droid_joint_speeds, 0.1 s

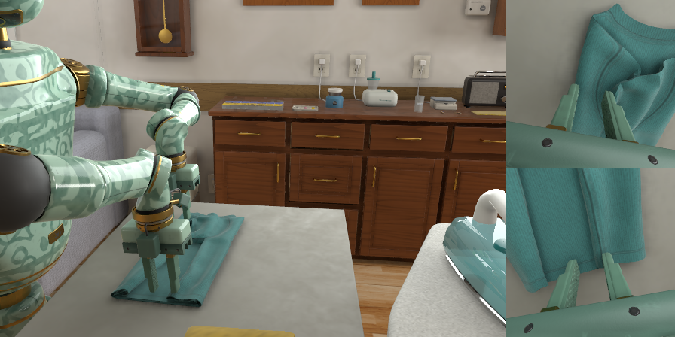R joints 98 36 -106 118 101 -90 27, 433 -132 29, 8 -1 -100, 99 -9 8, 30. L joints 83 42 -89 130 104 -110 27, 384 144 41, 7 0 -100, 99 -10 7, 30. Torso joints 257. Base. Camera 675 -825 487, -11 94 -31, 99 12 0

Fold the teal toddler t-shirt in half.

[0.14, 0.12, 0.05, 0.18, 0.24, -0.03, 0.02, 0.72, 0.21, -0.07, -0.01, -0.01, 0.35, -0.08, 0.10, 0.72, 0.000, 0.000, 0.000, 0.00]
